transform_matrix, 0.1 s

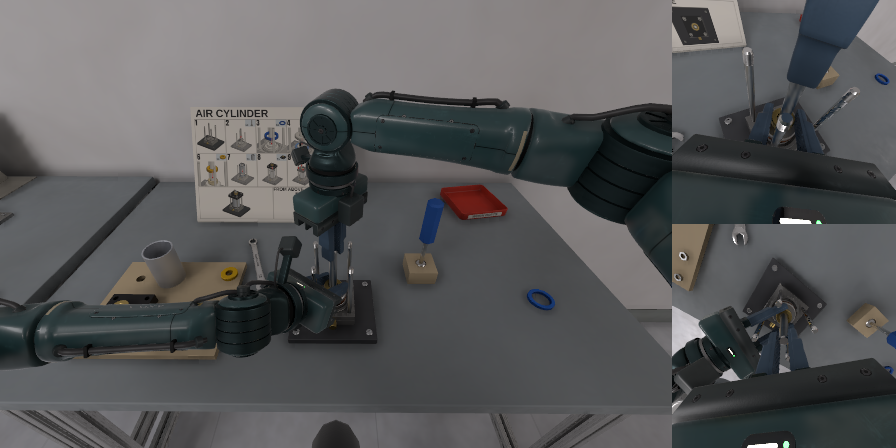R 468 5 169, 0 0 -100, 76 -65 0, 13. L 468 6 84, 71 -50 -50, -58 -82 0, 30. Base. Head 0 38. Camera 116 0 496, 79 0 -62, 0 -100 0
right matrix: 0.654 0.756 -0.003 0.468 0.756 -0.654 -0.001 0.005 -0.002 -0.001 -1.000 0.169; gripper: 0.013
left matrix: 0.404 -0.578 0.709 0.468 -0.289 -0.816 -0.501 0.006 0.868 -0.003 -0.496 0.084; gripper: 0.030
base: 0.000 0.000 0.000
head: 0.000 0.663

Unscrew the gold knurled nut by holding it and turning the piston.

right matrix: 0.905 0.425 -0.003 0.468 0.425 -0.905 0.000 0.005 -0.002 -0.001 -1.000 0.170; gripper: 0.000
left matrix: 0.406 -0.578 0.708 0.467 -0.289 -0.816 -0.501 0.006 0.867 -0.001 -0.498 0.084; gripper: 0.000
head: 0.002 0.661
